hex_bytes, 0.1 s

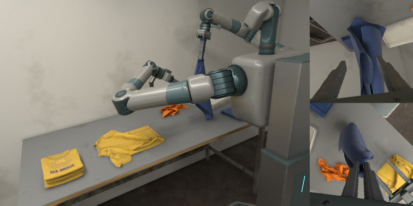R 280 221 1392, -17 98 -11, -51 -19 -84, 10. L 150 378 1325, 78 55 29, -35 1 94, 70. Base. Camera 665, -3 34 94, 100 8 0

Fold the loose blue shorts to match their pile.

800800800800800800F37801806807800800800741800800800
